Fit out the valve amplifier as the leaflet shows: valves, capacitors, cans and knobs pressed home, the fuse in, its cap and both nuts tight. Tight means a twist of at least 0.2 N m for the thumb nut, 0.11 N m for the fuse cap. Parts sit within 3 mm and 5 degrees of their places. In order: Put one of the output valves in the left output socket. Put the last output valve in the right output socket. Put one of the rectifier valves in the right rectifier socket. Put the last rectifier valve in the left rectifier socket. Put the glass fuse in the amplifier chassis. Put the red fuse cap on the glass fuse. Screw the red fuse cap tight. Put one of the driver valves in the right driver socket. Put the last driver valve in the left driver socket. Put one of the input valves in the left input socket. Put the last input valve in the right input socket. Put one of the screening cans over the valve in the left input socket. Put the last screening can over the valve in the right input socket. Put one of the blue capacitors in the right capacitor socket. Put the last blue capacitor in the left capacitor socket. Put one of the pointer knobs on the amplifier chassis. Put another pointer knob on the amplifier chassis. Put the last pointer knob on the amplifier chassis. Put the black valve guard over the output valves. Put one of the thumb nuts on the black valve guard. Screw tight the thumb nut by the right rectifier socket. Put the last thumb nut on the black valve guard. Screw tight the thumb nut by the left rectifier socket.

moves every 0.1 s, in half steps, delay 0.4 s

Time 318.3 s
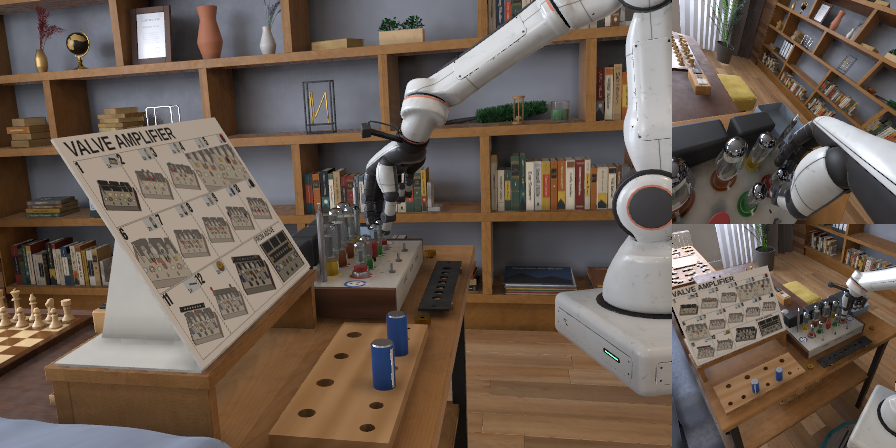C511 R518565595484599503472493596028t521542676i534592678m508591678r486557590l470556582e626460521

R503466500
R501440499500498500500i500501500
R498418496499494499500
R493410493500484494500t500498500i500502500m500502500
R485422489500474492500
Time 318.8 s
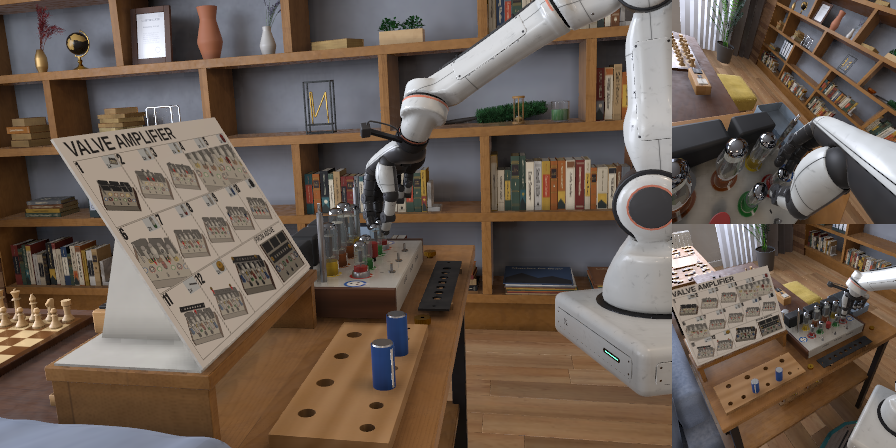C511 R518565595484599503472493596028t521542676i534591678m508591678r486557593l470555584e626460521

R480436487500468492500t500497500i500502500m500502500
R477444484500466492500
R472452483501466493500t500498500i500502500m500502500
R467462480501464493500
